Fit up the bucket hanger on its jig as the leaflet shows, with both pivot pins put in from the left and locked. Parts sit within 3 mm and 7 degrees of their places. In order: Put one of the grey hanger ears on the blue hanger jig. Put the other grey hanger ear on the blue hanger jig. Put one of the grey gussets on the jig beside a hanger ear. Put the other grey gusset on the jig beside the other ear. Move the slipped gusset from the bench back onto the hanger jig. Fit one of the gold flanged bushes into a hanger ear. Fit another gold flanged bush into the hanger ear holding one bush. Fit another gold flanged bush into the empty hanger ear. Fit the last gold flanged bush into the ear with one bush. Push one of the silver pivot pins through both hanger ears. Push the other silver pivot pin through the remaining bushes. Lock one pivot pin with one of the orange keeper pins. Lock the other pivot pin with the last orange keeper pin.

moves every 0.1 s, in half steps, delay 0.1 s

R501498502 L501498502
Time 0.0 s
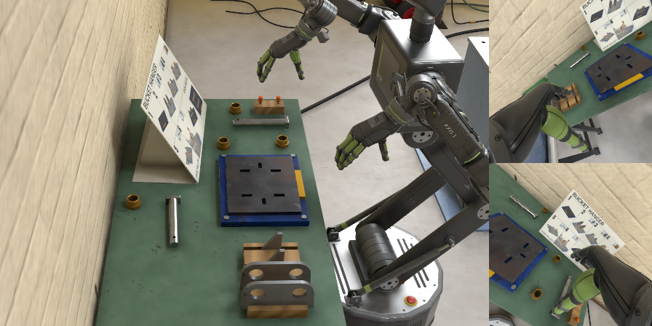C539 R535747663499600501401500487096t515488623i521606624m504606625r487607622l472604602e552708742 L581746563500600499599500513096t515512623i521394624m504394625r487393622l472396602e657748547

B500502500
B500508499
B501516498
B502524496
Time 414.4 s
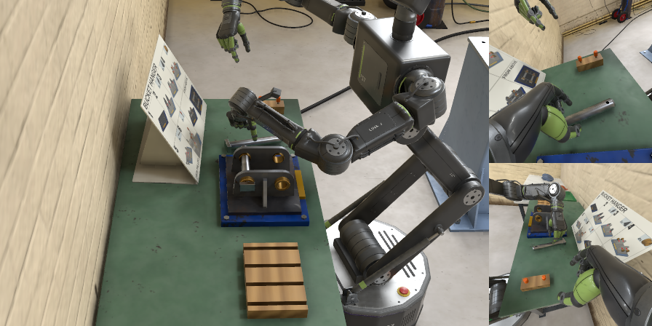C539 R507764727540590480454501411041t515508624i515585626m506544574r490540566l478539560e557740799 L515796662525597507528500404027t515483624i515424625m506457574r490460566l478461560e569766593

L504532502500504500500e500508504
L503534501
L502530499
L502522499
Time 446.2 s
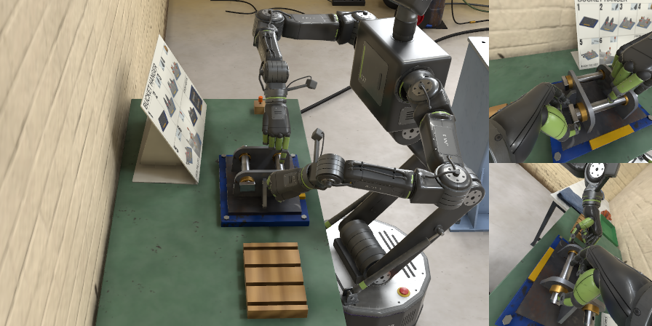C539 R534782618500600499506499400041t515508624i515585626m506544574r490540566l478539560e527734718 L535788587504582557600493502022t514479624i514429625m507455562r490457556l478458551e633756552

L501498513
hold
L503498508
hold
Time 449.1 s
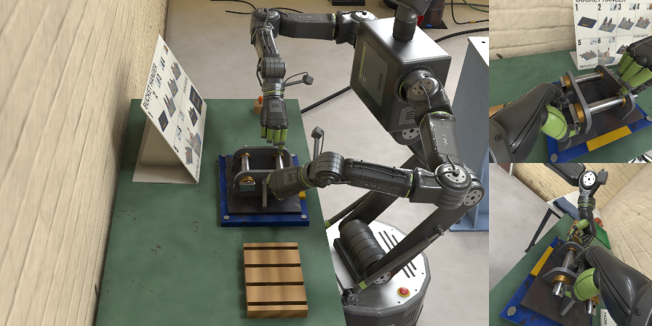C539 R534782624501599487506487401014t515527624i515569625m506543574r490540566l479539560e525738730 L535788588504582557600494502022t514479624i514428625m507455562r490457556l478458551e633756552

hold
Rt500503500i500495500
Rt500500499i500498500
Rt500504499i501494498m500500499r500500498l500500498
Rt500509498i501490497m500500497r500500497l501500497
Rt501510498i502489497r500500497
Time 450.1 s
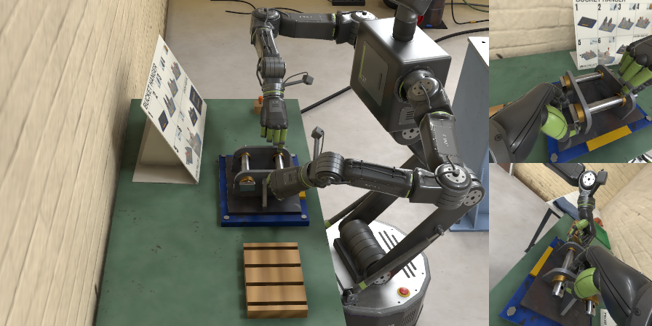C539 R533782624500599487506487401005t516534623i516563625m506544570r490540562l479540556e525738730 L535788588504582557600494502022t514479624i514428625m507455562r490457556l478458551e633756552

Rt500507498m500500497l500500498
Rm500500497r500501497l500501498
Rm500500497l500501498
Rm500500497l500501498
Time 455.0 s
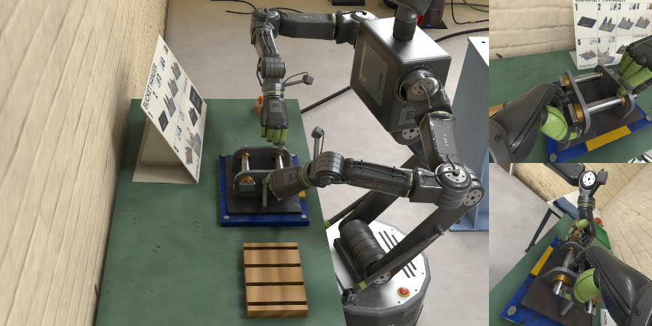C539 R534782624501599487506487401022t515521624i515573625m507543571r490541561l478540556e525738730 L535788589504582557600493502030t515484624i515422625m507456570r490459561l478461556e633756552

Rr500501503l500499502 Lr500500502
Rr500500502 Lr500500502
Rl500500501 Lr500500502l500500501
Lr500500502
Rr500499501
Lr500501501
Lr500501501
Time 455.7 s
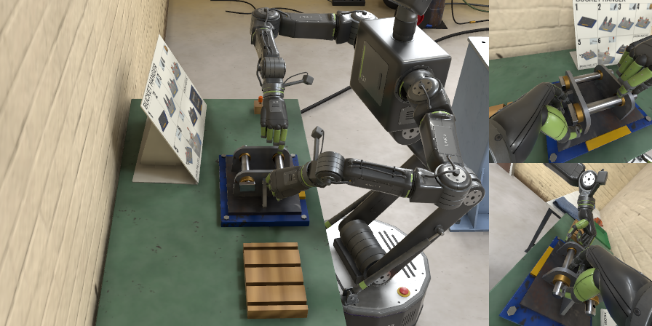C539 R534782624501599487506487401021t516522624i515573625m507543574r490540566l479539559e525738730 L535788588504582557600493503029t515484624i515423625m507457574r490460566l478461560e633756552

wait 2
R502492503 L501490494
R502480503 L500482486
R501458502 L501470480
R501442502 L502458477
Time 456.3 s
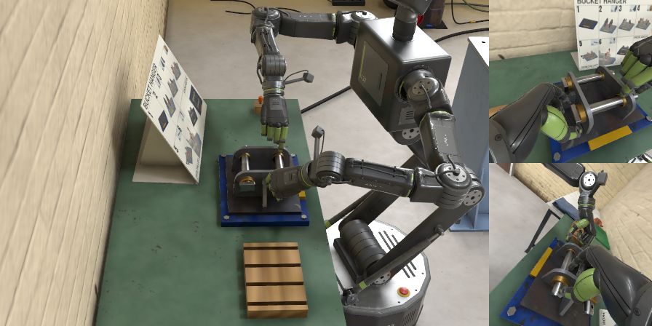C539 R534779624501599487506487401021t516522624i515573625m507543574r490540566l479539559e525737730 L535786586504582557600493502029t515484624i515423625m507457574r490460566l479461560e633756552

R502440503 L502440484
R502450503 L501428494
R502472503 L501432502e492482498
R499490503 L500446504
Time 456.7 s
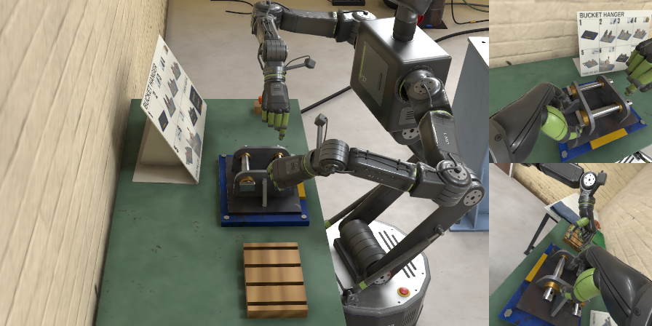C539 R534768624500599486506486401021t516522624i515573625m507543574r490540566l479539559e525732729 L535773583504582557600494503029t515484624i515423625m507457574r490460566l479461560e632753552

L501470502
R501498502 L501490502
hold
hold
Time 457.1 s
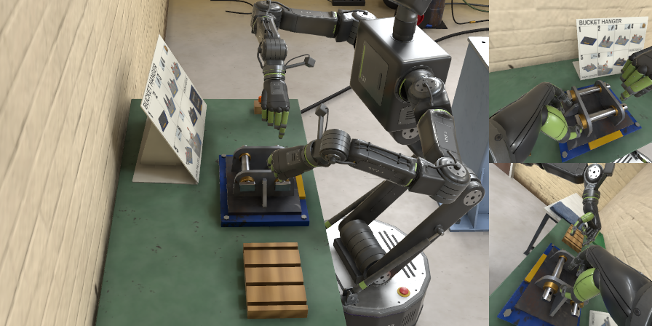C539 R533768624501599487506487401021t516522624i515573625m507543574r490540566l479539559e526732729 L535768583504582557600493502029t515484624i515423625m507457574r490460566l479461560e630751552

R502498503 B499501500
B495507500
B486517500
L508496497501500502500 B476528500
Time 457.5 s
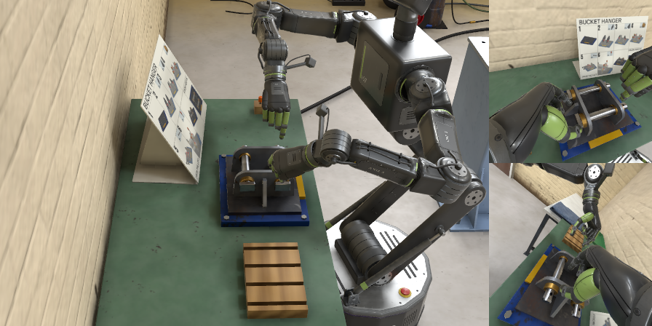C539 R535768623501599486505486401021t516522624i515573625m507543574r490540566l479539559e527732728 L537768582504582557600493502029t515484624i515423625m507457574r490460566l479461560e631751551

B469537500
B466542500
B465542500
B468538500
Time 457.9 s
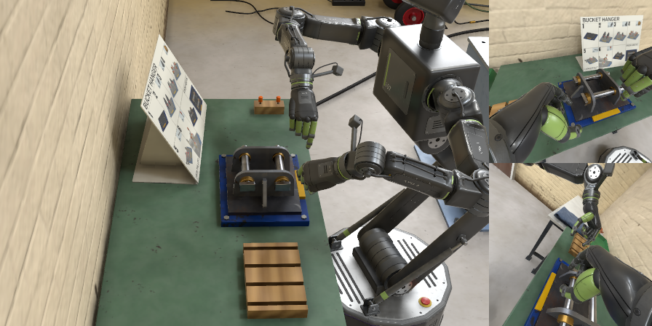C539 R554767611500599487506487401021t516522624i515573625m507543574r490540566l479539559e543731718 L556767569503582557600494502029t515484624i515423625m507457574r490460566l479461560e649751540

B475531500
B484520500
hold
hold
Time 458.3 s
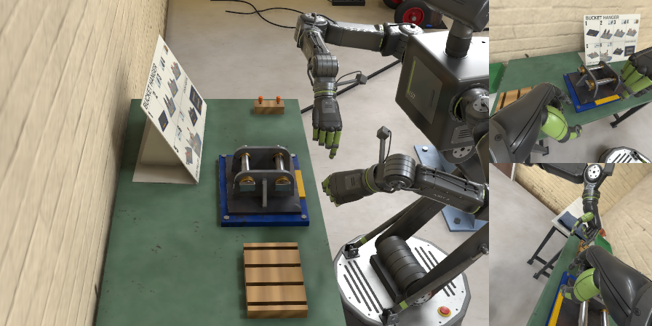C539 R567767602500599487506487401021t516522624i515573625m507543574r490540566l479539559e558732708 L569768561503582558600494502029t515484624i515423625m507457574r490460566l479461560e662751530

hold
hold
hold
hold
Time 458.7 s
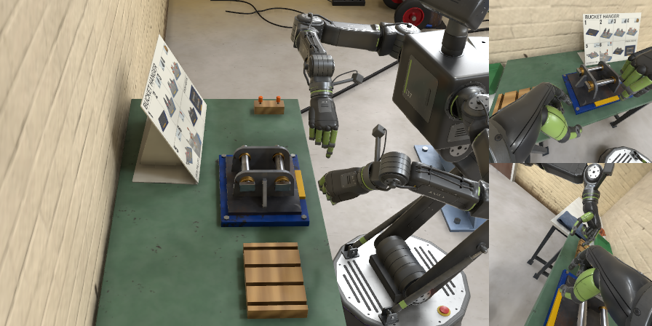C539 R565768603501599486505486401021t516522624i515573625m507543574r490540566l479539559e558732708 L567768562504582557600494502029t515484624i515423625m507457574r490460566l479461560e662751530

hold
L499498506
hold
hold
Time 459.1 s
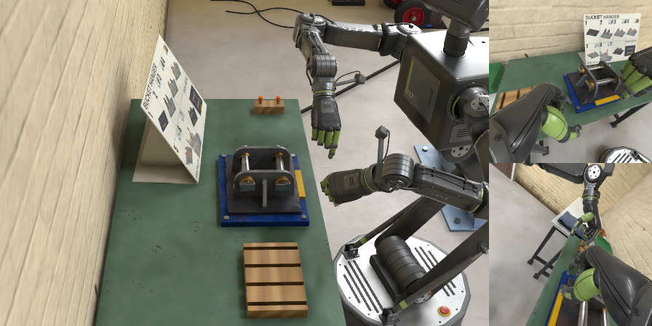C539 R566768603500599487506487401021t516522624i515573625m507543574r490540566l479539559e558732708 L568768561504582557600494502029t515484624i515423625m507457574r490460566l479461560e663751530

hold
Rt499496501i500505501m499500505
Rt499486502i501515502m498505523
Rt500475500i503524500m497528544
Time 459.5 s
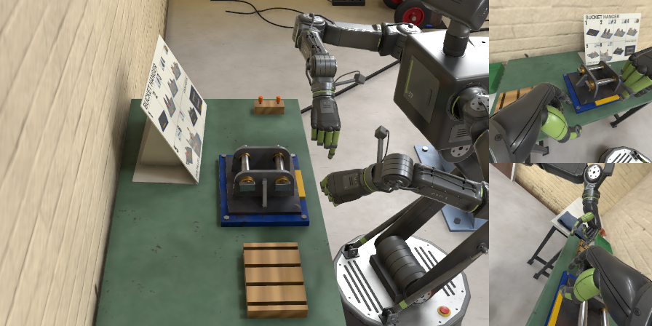C539 R566768603500599487506487401025t515519625i515576626m506543577r490540566l479539559e558732708 L568768561504582557600494502029t515484624i515423625m507457574r490460566l479461560e663751530

Rt500472498i507525498m501552544
Rt500480497i504515498m502552527
Rt500489498i505509498m501537507
Rm501517500
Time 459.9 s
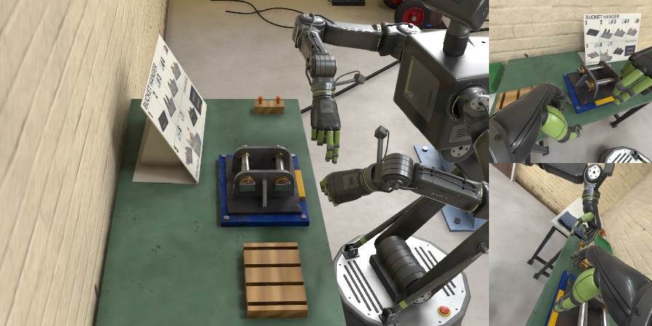C539 R566768603500599487506487401094t515490624i521604625m506595626r490540566l479539559e558732708 L567768561504582557600494502029t515484624i515423625m507457574r490460566l479461560e663751530

hold
R502498506500502500500t500505501i501495501m500494499
R494502520500508500500t500515501i500488501m500489500
R487504539500518500500t500516501i500487501m500488500
